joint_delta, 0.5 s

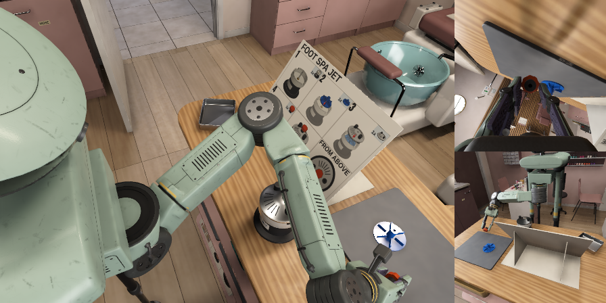R joints -24 109 90 127 -54 -92 49, 704 -252 80, 79 -1 -61, -25 91 -33, 32. Torso joints 618. Base. Camera 294 -310 752, 25 60 -76, 92 -39 0

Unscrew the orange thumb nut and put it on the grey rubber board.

R567501653529736468622495 B500500500
